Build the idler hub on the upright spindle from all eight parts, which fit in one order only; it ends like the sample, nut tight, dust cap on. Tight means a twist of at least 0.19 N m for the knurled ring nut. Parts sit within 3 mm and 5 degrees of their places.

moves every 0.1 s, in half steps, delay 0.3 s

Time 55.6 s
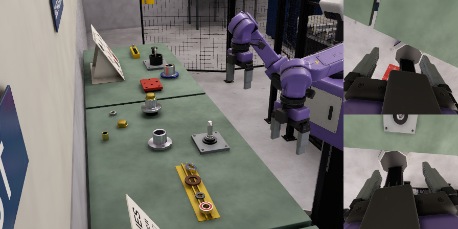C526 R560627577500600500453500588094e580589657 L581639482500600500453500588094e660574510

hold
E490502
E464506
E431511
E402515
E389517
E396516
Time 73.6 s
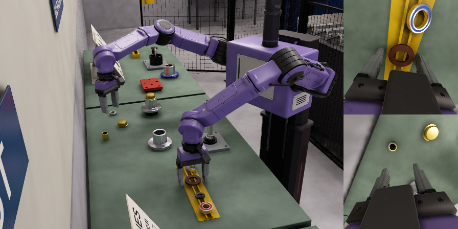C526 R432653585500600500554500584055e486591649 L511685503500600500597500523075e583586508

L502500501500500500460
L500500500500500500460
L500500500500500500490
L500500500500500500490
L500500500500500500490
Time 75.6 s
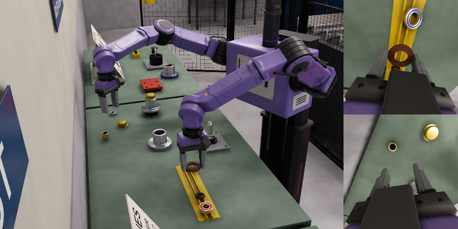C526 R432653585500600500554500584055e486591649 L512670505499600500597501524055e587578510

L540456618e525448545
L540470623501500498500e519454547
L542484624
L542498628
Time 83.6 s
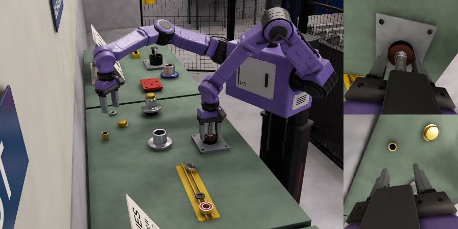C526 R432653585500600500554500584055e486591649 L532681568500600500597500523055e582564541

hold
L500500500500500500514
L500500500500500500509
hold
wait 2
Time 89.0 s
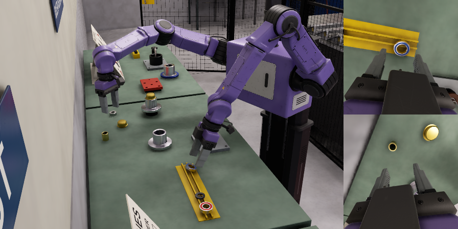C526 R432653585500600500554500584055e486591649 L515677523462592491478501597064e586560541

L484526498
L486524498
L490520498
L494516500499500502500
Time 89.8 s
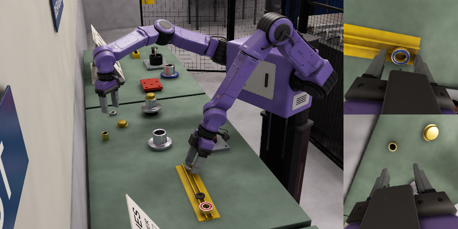C526 R432653585500600500554500584055e486591649 L511684523462592491478500597064e580566539

hold
L502500501500500500460
L502500501500500500460
L500500500500500500460
L500500500500500500490
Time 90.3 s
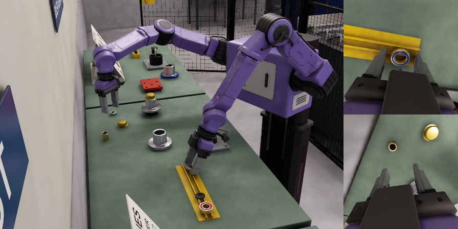C526 R432653585500600500554500584055e486591649 L510685523461592491478500597064e579566539

L500500500500500500490
L500500500500500500490
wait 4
L504494500
L506486500
L512470503
L518456508
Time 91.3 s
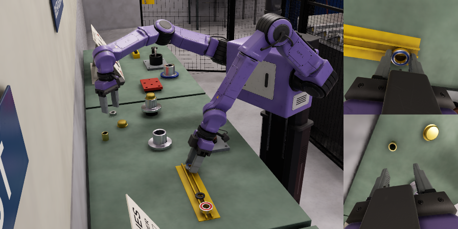C526 R432653585500600500554500584055e486591649 L510685523461592491478500597041e579566539

L525442519500506496500
L531434535502512490500
L532428554502518484500
L532426570503524477500
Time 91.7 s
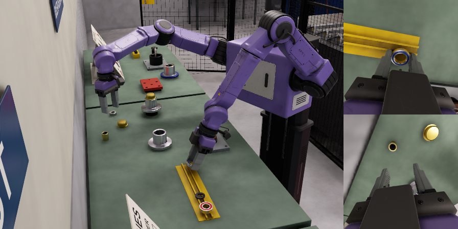C526 R432653585500600500554500584055e486591649 L512681523461592491478500597041e582564540

L533426583503528473500
L535428588502532470500
L537436593501532472500
L540446597501534472500
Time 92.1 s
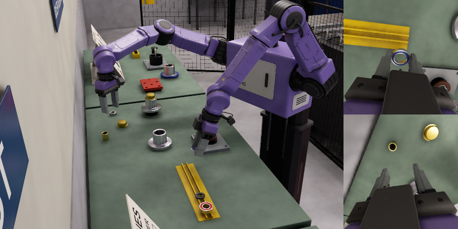C526 R432653585500600500554500584055e486591649 L517670530467594495486501599041e591557543

L544464603498534473500e520490515
L545476605498534473500e508496497
L542486602497534477500e498504484
L539492594498530480500e488508476
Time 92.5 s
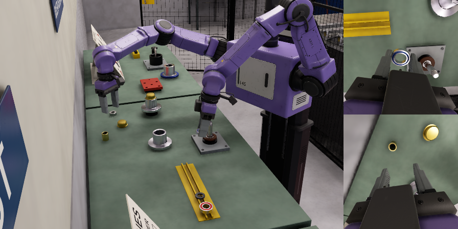C526 R432653585500600500554500584055e486591649 L522659545481598500503501600041e597552547

L529502575498524484500e483510484
L521512554498518488500
L513516531
L506518518
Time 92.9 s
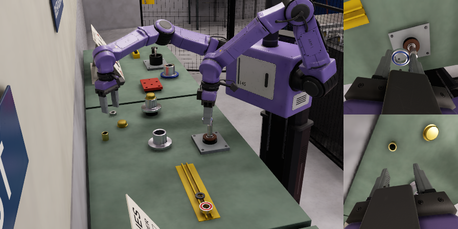C526 R432653585500600500554500584055e486591649 L529656561495600500522501598041e598552546

L503512508501502498500
hold
hold
hold
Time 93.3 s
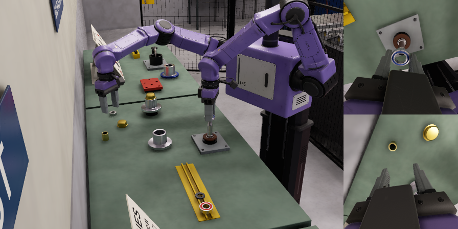C526 R432653585500600500554500584055e486591649 L532658568500600499529501596041e596553546

L500502500
L501504498
L501510498
L501514498
L500522500
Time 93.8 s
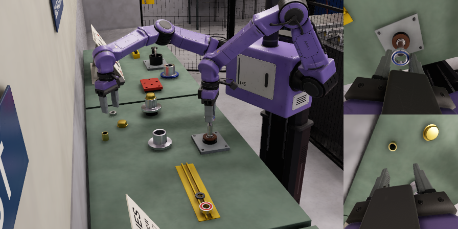C526 R432653585500600500554500584055e486591649 L532659569500600500530500595041e595554546

L500528500
L502534501
L502536501
L500538500e476514494
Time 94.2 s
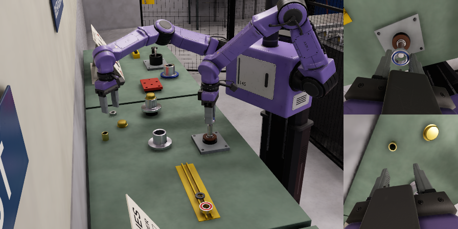C526 R432653585500600500554500584055e486591649 L532661569500600500530500595041e594554546

L500538500e474518485
L500538500e476518486
L500534500
L500530500
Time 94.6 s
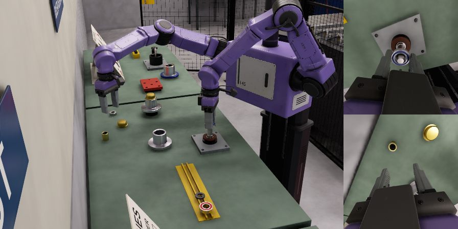C526 R432653585500600500554500584055e486591649 L532667569500600500530500595041e590556547

L500524500
L500516500
L500510500
hold
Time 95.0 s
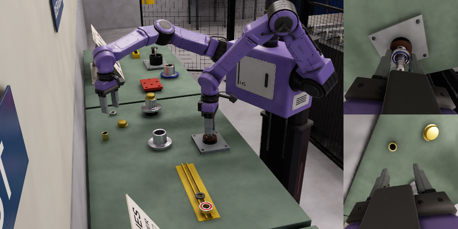C526 R432653585500600500554500584055e486591649 L532673569500600500530500595041e586559545

hold
hold
L502500501
hold
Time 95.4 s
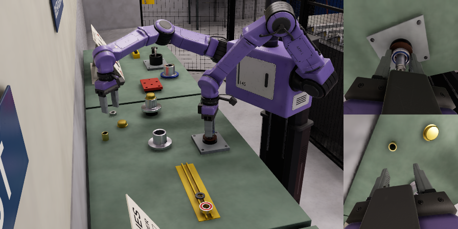C526 R432653585500600500554500584055e486591649 L532675569500600500530500595041e585560546

L500502500
L500502500
L500504500
L500504500
L500506500
L500506500
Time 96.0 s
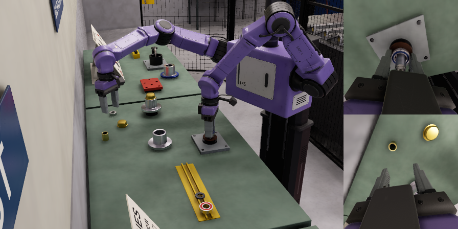C526 R432653585500600500554500584055e486591649 L532676569500600500530500595041e585560546

L500506500
L500508500
L500508500
L500508500
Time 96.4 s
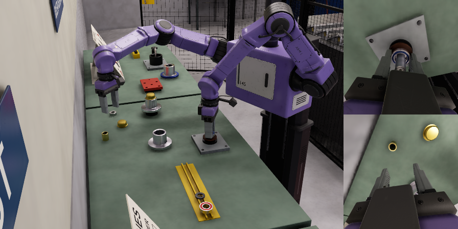C526 R432653585500600500554500584055e486591649 L532677569500600500530500595041e584560546

L500508500
L500508500
L500508500
L500508500
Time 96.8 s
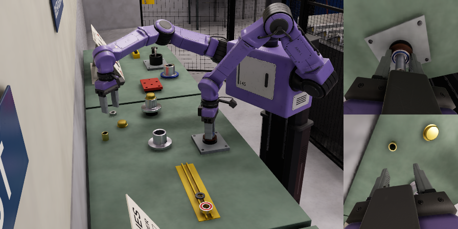C526 R432653585500600500554500584055e486591649 L532678569500600500530500595041e584561547

L500510500
L500514500
hold
L498500499
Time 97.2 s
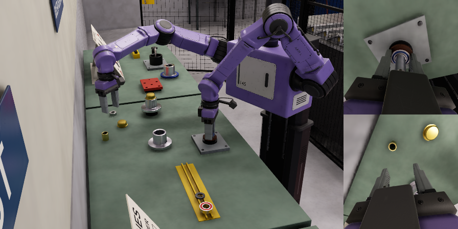C526 R432653585500600500554500584055e486591649 L532679569500600500530500595041e583561547

L500500500
hold
hold
hold
hold
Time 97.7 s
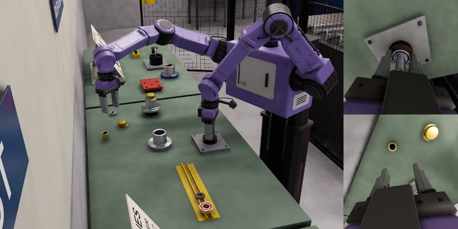C526 R432653585500600500554500584055e486591649 L532679569500600500530500595041e583561547

L500500500500500500517
hold
hold
hold
hold
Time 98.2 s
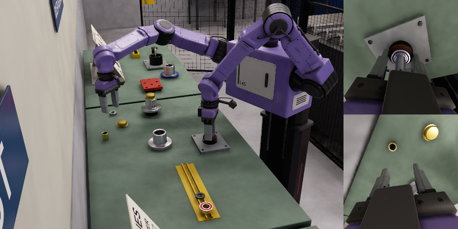C526 R432653585500600500554500584055e486591649 L532679569500600500530500595058e583561547

hold
R500500500500500500495 L500494500
R498502499 L500484500
R498504499 L501466498
R496508498 L501446498
R496510498 L501424498
R494512500 L501406498
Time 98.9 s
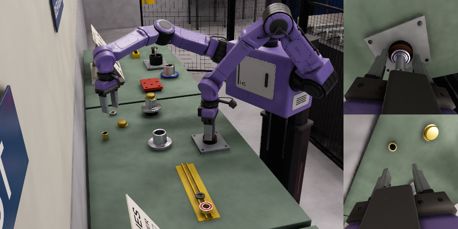C526 R432653585500600500554500584050e486591649 L532678569500600500530500595058e584561547

R494514500 L500394494
R492516499 L499394482
R492516499 L496422448
R490518498 L490456414
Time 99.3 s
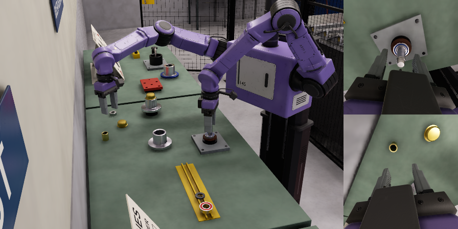C526 R431655585500600500554500584050e486592648 L532667568500600500530500595058e590557545

R491518496 L488486384
R491520496 L487500371
R491518496 L489504365
R490518498 L489506365
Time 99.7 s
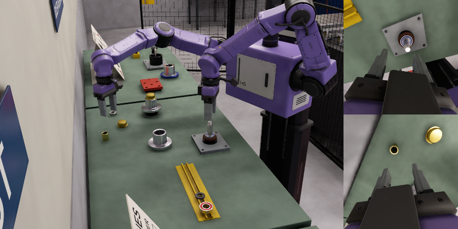C526 R430657585500600500554500584050e486594647 L531653562500600500530500595058e598553540

R492516499 L491506366e510524435
R492516499 L491506366e510528435
R490516498 L490506364
R490518498 L488506363
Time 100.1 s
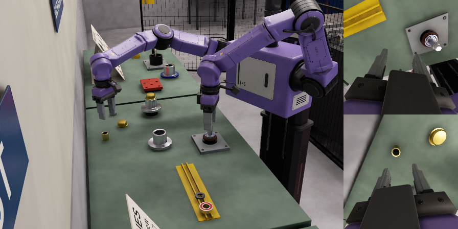C526 R428660585500600500554500584050e485596645 L529653541500600500530500595058e600556529

R489518500 L487506365
R491518501 L486508366
R492518499 L486518368
R492518499 L484530372
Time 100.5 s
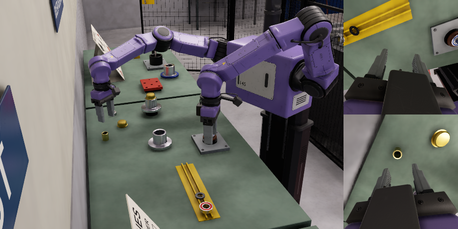C526 R427663584500600500554500584050e485598644 L527654519500600500530500595058e602561519

R490518498 L482544376
R490518498 L482552378
R490518498 L480554386
R492516499 L483550395
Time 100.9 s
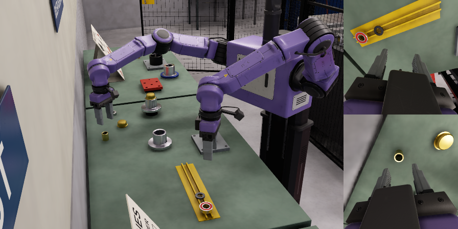C526 R425666584500600500554500584050e484600642 L525657498500600500530500595058e600567510

R494512500 L485542411
R496510500 L487534427
R496508500 L489524448
L490516466
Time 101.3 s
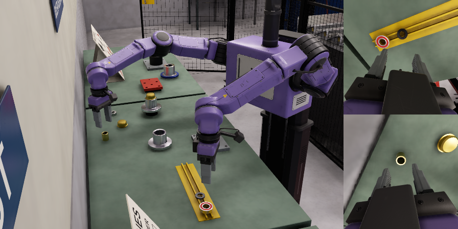C526 R423669584500600500554500584050e484602640 L522665479501600500530499595058e595578504

L495508481
hold
hold
hold
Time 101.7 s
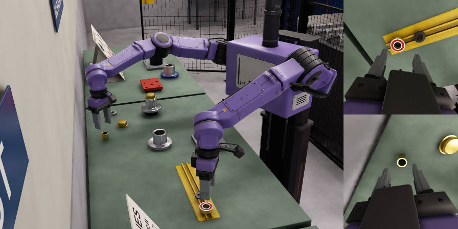C526 R423670584500600500554500584050e484603639 L520670469500600500530500595058e592585501

hold
R500502500
R499506502
R501514503
R500524504
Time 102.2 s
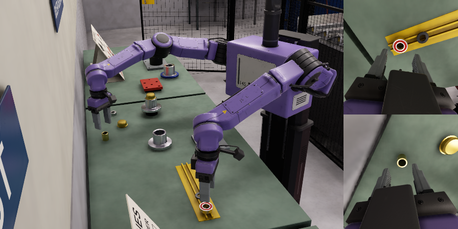C526 R423670584500600500554500584050e484603639 L520670467500600500530500595058e591586501

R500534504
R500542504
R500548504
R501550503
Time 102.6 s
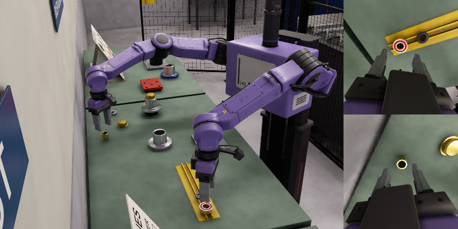C526 R423673584500600500554500584050e484604640 L520670467500600500530500595058e591586501

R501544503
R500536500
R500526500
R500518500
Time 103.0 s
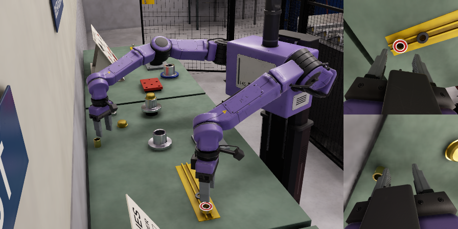C526 R423681585500600500554500584050e483607640 L520670467500600500530500595058e591586501

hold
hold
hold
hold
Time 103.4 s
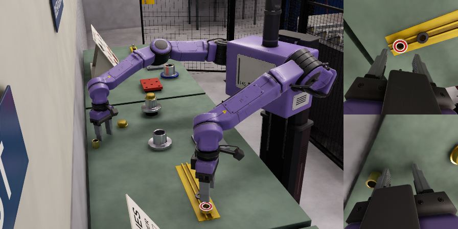C526 R423685585500600500554500584050e483610639 L520670467500600500530500595058e591586501

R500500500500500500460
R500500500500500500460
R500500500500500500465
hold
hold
